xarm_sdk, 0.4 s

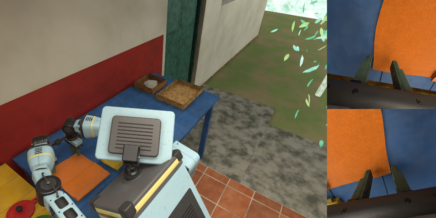R 694 -88 37, 2 0 -100, 100 -2 2, 40. L 696 77 38, 2 -1 -100, -100 2 -2, 40. Base. Camera -266 438 1090, 44 -68 -59, -82 -57 5
right.set_servo_cartesian([694.4, -87.5, 36.5, 178.6, -0.3, 89.0])
right.set_gripper_position(310)
left.set_servo_cartesian([696.3, 77.5, 37.6, -178.6, -0.4, -91.2])
left.set_gripper_position(308)
base.move(0.0, 0.0, 0.0)

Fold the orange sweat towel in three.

right.set_servo_cartesian([695.4, -86.9, 13.3, 181.7, 0.1, 88.8])
right.set_gripper_position(215)
left.set_servo_cartesian([695.8, 77.3, 13.3, -181.7, -0.1, -91.2])
left.set_gripper_position(215)
base.move(-0.1, 0.0, 0.0)
